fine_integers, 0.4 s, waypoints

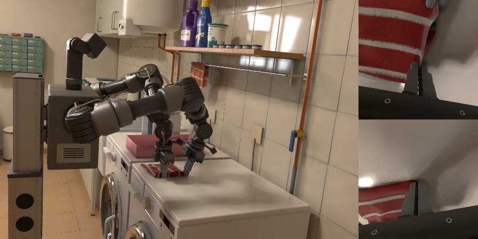R 530 -64 867, -26 8 -96, 10 -99 -11, 3. L 425 -74 866, 11 12 -99, 10 -99 -11, 4. Base. Camera -46 -1429 1375, 35 92 -18, 94 -34 8
53042,-6449,86710,-30158,-1794,4004,290,42528,-7434,86577,-30172,-1446,-1742,374,0,0,0

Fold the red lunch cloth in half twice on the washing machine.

52944,-5643,88459,-31156,-1561,3811,558,42398,-6762,88345,-31115,-1589,-2101,558,3,0,-4
